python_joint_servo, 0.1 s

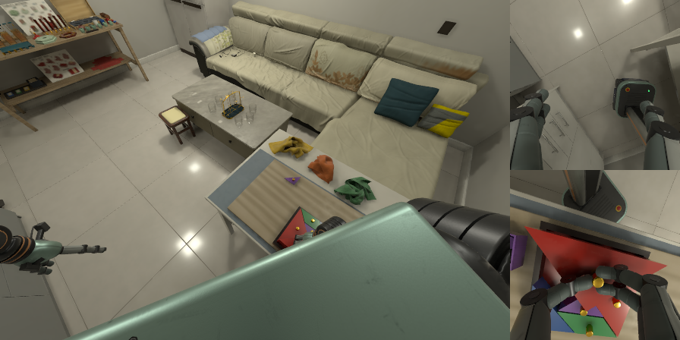R joints -48 19 127 19 -76 -39, 166 -258 882, 2 12 -99, 66 75 10, 2, tips 0 -10 129, 12 9 131, -12 8 131. L joints -15 71 105 68 -81 104, 380 491 1029, 0 0 -100, 0 -100 0, 126, tips 0 75 145, 12 -74 147, -12 -74 147. Torso joints 885. Base. Head -20 56. Camera 118 -24 1635, 53 -19 -83, -34 -94 0
right.servo_j([-0.841, 0.325, 2.223, 0.338, -1.323, -0.677])
right.gripper.move(0.002)
right.move_thumb(0.000, -0.010, 0.129)
right.move_index(0.012, 0.009, 0.131)
right.move_middle(-0.012, 0.008, 0.131)
left.servo_j([-0.257, 1.244, 1.832, 1.193, -1.405, 1.821])
left.gripper.move(0.126)
left.move_thumb(0.000, 0.075, 0.145)
left.move_index(0.012, -0.074, 0.147)
left.move_middle(-0.012, -0.074, 0.147)
torso.move(0.885)
base.move(0.000, 0.000, 0.000)
head.move(-0.349, 0.976)

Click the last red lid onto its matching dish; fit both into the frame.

right.servo_j([-0.832, 0.320, 2.205, 0.344, -1.316, -0.690])
right.gripper.move(0.000)
right.move_thumb(0.000, -0.004, 0.125)
right.move_index(0.012, 0.003, 0.127)
right.move_middle(-0.012, 0.002, 0.127)
left.servo_j([-0.258, 1.245, 1.832, 1.194, -1.404, 1.820])
